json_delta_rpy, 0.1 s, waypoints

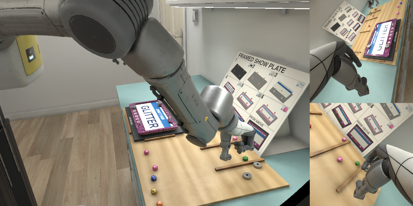R 692 -319 61, 0 0 -100, 94 35 0, 19, tips 16 26 122, 17 75 123, 7 47 80, -11 43 71. L 431 386 212, 0 0 -100, -71 71 0, 18, tips 16 -27 122, 17 -75 124, 7 -47 80, -11 -43 72. Base. Camera 364 -862 500, 17 91 -39, 98 -21 -7

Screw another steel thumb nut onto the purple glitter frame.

{"right": {"position": {"x": 20.9, "y": -43.5, "z": -22.1}, "rotation": {"roll": -0.2, "pitch": 0.2, "yaw": -0.3}, "thumb": {"thumb_x": -0.3, "thumb_y": 0.4, "thumb_z": -0.2}, "index": {"index_x": -0.5, "index_y": 0.0, "index_z": -0.1}, "middle": {"middle_x": 0.0, "middle_y": 0.0, "middle_z": 0.1}, "ring": {"ring_x": 0.0, "ring_y": 0.0, "ring_z": -0.8}}, "left": {"position": {"x": 0.0, "y": 0.2, "z": -0.2}, "rotation": {"roll": -0.1, "pitch": 0.0, "yaw": 0.2}, "grip": 0.18, "thumb": {"thumb_x": -0.4, "thumb_y": -0.2, "thumb_z": -0.1}, "index": {"index_x": -0.8, "index_y": 0.3, "index_z": -0.4}, "middle": {"middle_x": -0.1, "middle_y": -0.1, "middle_z": 0.6}, "ring": {"ring_x": 0.0, "ring_y": -0.9, "ring_z": -0.4}}, "base": {"forward": 0.1, "left": -0.1, "turn_left": 0.0}}
